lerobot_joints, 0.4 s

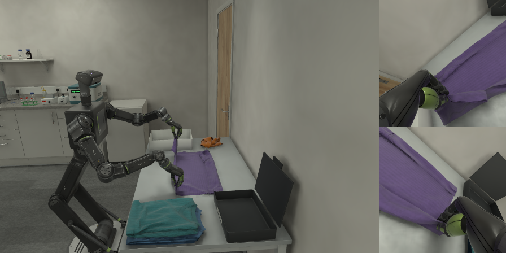R joints 37 34 -36 86 31 -66 26, 588 -249 60, 1 0 -100, 100 5 1, 0, tips 14 35 126, 20 50 126, 2 51 127, -13 47 122, -27 49 109. L joints 55 37 -46 96 39 -84 39, 584 206 194, 1 0 -100, -100 1 -1, 0, tips 14 -39 125, 22 -52 126, 3 -49 125, -12 -47 122, -27 -49 110. Torso joints 466. Base. Camera 625 -1641 852, 3 95 -30, 100 -4 -2
{"right_j1.pos": 36.9, "right_j2.pos": 34.1, "right_j3.pos": -35.9, "right_j4.pos": 85.6, "right_j5.pos": 31.2, "right_j6.pos": -65.6, "right_j7.pos": 25.7, "right_grip.pos": 0, "right_thumb_x.pos": 14.0, "right_thumb_y.pos": 35.4, "right_thumb_z.pos": 125.8, "right_index_x.pos": 20.5, "right_index_y.pos": 50.2, "right_index_z.pos": 125.6, "right_middle_x.pos": 2.3, "right_middle_y.pos": 50.5, "right_middle_z.pos": 127.0, "right_ring_x.pos": -12.7, "right_ring_y.pos": 47.2, "right_ring_z.pos": 122.0, "right_little_x.pos": -27.2, "right_little_y.pos": 49.1, "right_little_z.pos": 109.2, "left_j1.pos": 55.4, "left_j2.pos": 36.7, "left_j3.pos": -45.6, "left_j4.pos": 96.1, "left_j5.pos": 38.7, "left_j6.pos": -83.6, "left_j7.pos": 39.4, "left_grip.pos": 0, "left_thumb_x.pos": 14.0, "left_thumb_y.pos": -39.5, "left_thumb_z.pos": 125.0, "left_index_x.pos": 22.2, "left_index_y.pos": -51.7, "left_index_z.pos": 126.1, "left_middle_x.pos": 2.7, "left_middle_y.pos": -49.0, "left_middle_z.pos": 124.9, "left_ring_x.pos": -12.3, "left_ring_y.pos": -47.1, "left_ring_z.pos": 121.8, "left_little_x.pos": -27.1, "left_little_y.pos": -48.9, "left_little_z.pos": 109.6, "t1.pos": 466.4, "forward.pos": 0.0, "left.pos": 0.0, "turn_left.pos": 0.0}

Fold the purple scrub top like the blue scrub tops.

{"right_j1.pos": 34.4, "right_j2.pos": 35.8, "right_j3.pos": -35.3, "right_j4.pos": 90.0, "right_j5.pos": 30.7, "right_j6.pos": -66.7, "right_j7.pos": 27.6, "right_grip.pos": 0, "right_thumb_x.pos": 20.6, "right_thumb_y.pos": 80.1, "right_thumb_z.pos": 102.0, "right_index_x.pos": 18.3, "right_index_y.pos": 28.7, "right_index_z.pos": 115.1, "right_middle_x.pos": 5.6, "right_middle_y.pos": 35.5, "right_middle_z.pos": 118.9, "right_ring_x.pos": -12.6, "right_ring_y.pos": 47.2, "right_ring_z.pos": 121.8, "right_little_x.pos": -27.1, "right_little_y.pos": 49.3, "right_little_z.pos": 109.2, "left_j1.pos": 53.7, "left_j2.pos": 38.6, "left_j3.pos": -45.0, "left_j4.pos": 100.6, "left_j5.pos": 38.8, "left_j6.pos": -85.0, "left_j7.pos": 41.1, "left_grip.pos": 0, "left_thumb_x.pos": 20.6, "left_thumb_y.pos": -80.3, "left_thumb_z.pos": 102.4, "left_index_x.pos": 18.1, "left_index_y.pos": -26.8, "left_index_z.pos": 113.9, "left_middle_x.pos": 4.9, "left_middle_y.pos": -39.1, "left_middle_z.pos": 119.4, "left_ring_x.pos": -12.3, "left_ring_y.pos": -47.3, "left_ring_z.pos": 121.7, "left_little_x.pos": -27.1, "left_little_y.pos": -48.9, "left_little_z.pos": 109.6, "t1.pos": 466.4, "forward.pos": 15.6, "left.pos": -1.0, "turn_left.pos": 0.0}
